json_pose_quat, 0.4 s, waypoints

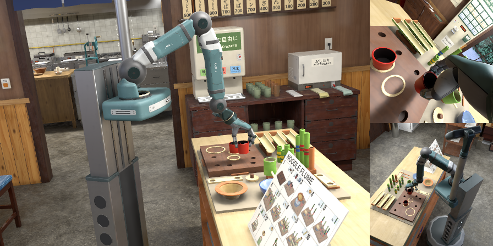R 436 279 130, 0 0 -100, 82 57 0, 44, tips 16 16 124, 24 75 125, 6 76 125. Base. Camera 880 -1406 736, -38 88 -27, 92 37 -8
{"arm": {"position": [0.436, 0.279, 0.130], "rotation": [0.002, 0.461, 0.887, 0.001], "gripper": 0.044, "thumb": [0.016, 0.016, 0.124], "index": [0.024, 0.075, 0.125], "middle": [0.006, 0.076, 0.125]}, "base": [0.000, 0.000, 0.000]}

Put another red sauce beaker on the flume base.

{"arm": {"position": [0.380, 0.313, 0.102], "rotation": [0.001, 0.402, 0.916, 0.000], "gripper": 0.030, "thumb": [0.017, 0.037, 0.121], "index": [0.023, 0.065, 0.124], "middle": [0.006, 0.064, 0.123]}}
